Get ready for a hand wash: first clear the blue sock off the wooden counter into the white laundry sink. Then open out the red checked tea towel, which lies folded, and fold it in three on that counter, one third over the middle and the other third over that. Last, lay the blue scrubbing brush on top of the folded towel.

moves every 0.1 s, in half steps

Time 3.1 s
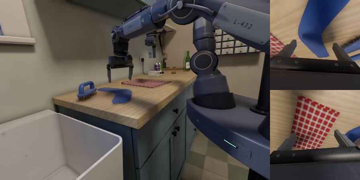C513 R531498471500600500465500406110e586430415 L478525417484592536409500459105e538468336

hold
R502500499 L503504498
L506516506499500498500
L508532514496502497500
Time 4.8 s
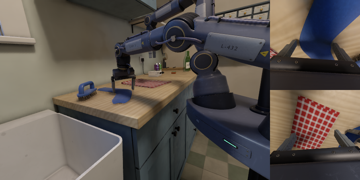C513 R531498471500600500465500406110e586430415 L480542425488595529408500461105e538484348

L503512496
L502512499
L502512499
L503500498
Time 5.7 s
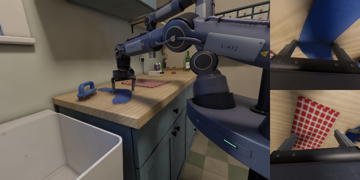C513 R531498471500600500465500406110e586430415 L480544425488595529408500461105e538484348

L502502499500502500460
L502502499500502500460
L502502499500502500460
hold
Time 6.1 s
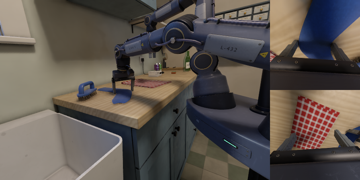C513 R531498471500600500465500406110e586430415 L480544425488595529407500462090e537485348

L503502496501502502460
L505502497501502502490
L503502496498502501490
L501502497498500501490
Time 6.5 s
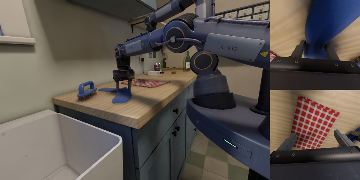C513 R531498471500600500465500406110e586430415 L480544425489595529407500464057e537485348

L500502496498500501490
L501502497501502502490
L503502498500502500490
L498502497501500502490
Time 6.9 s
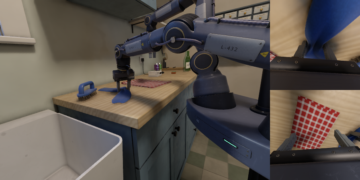C513 R531498471500600500465500406110e586430415 L480544425488595529407499464048e537485348

L501502497500500500490
L501502497500500500490
L506502499500502500490
L501502497501500502490
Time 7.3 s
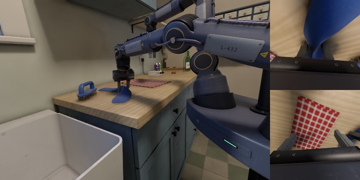C513 R531498471500600500465500406110e586430415 L480544425488595529406499465038e537485348

L501502497500500500490
L501502497500500500490
L504502500500500500490
L501502497499500503490
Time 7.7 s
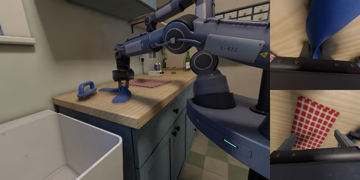C513 R531498471500600500465500406110e586430415 L480544425488595529407499464032e537485348

L501502497501500502490
L506502499500500500490
L504502500500500500490
L501502497500500500490
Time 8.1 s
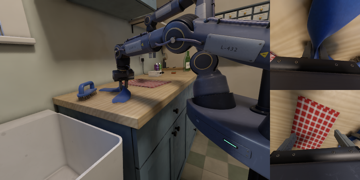C513 R531498471500600500465500406110e586430415 L480544425488595529407499465018e537485348

L502502499500500500491
L502502499500500500492
L502502499501500502494
L501502497501500502495
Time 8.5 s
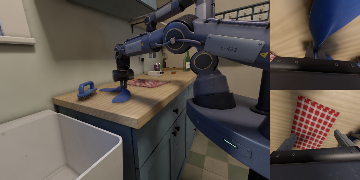C513 R531498471500600500465500406110e586430415 L480544425488595529407499464009e537485348

hold
hold
L503490496
L502476495501500502500
L500450496502500503500
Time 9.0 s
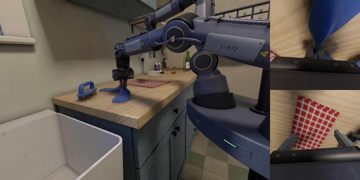C513 R531498471500600500465500406110e586430415 L480543425488595529407499464008e538484348

L501432493505500504500
L498410488506502506500
L498402480505502504500
L497396474505500504500
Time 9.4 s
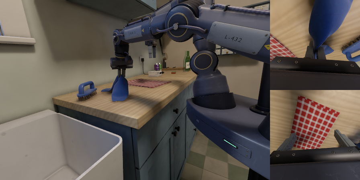C513 R531498471500600500465500406110e586430415 L479527423485594532406497465008e539476345

L499396466506500506500
L500394459506500506500
L499398453506500506500
L493404447505496504500
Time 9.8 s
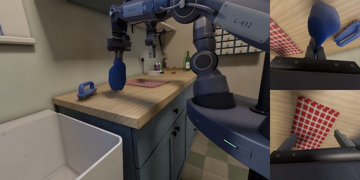C513 R531498471500600500465500406110e586430415 L478505416482592535407495464008e541465338

L487418441505492504500
L477438430504482503500
L467460417501474502500
L457484407502464499500
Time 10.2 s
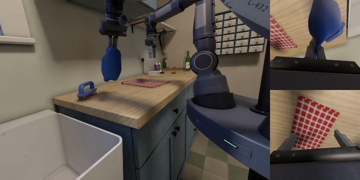C513 R531498471500600500465500406110e586430415 L472489401476590535412494454008e542457329

L450498402502458499500
L444504396501454497500
L445504398501454497500
L447506397501454497500
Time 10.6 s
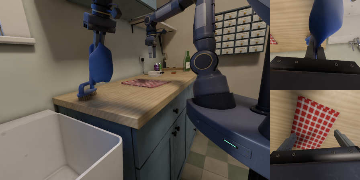C513 R531498471500600500465500406110e586430415 L462489384469590529427496432008e541453319

L447504397502454499500
L444504396502454499500
L446504400503456496500
L447508401501458497500
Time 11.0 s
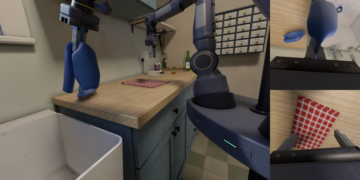C513 R531498471500600500465500406110e586430415 L449489361462591518455499411008e538454314

L447514401501458497500
L453530412502466499500
L457548419502472499500
L463568434500484500500
